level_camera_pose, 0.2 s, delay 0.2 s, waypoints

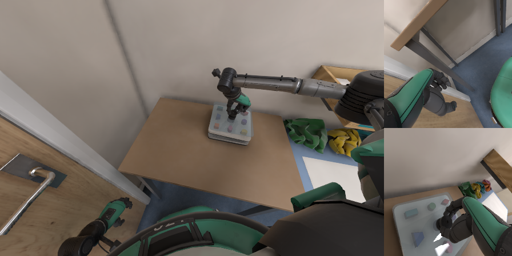R 211 432 454, -2 100 1, 93 1 38, 28, tips 16 25 124, 24 66 125, 6 69 125, -11 43 56, -22 42 51. L -289 707 61, -1 100 -1, -21 -1 -98, 40, tips 15 -19 125, 21 -74 125, 4 -74 125, -12 -75 122, -27 -77 109. Base. Camera 1351, 2 78 63, 100 -2 0
R553608364498600501593501538028t500500500i500500500m500500500r500500500l500500500 L428677265499600499479499402040t500500500i500500500m500500500r500500500l500500500 B500500500

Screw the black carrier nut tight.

R553608363500600500596500473014t500514497i499492498m500490497r501499501 L428677265499600499480499402040t501500499m500499500
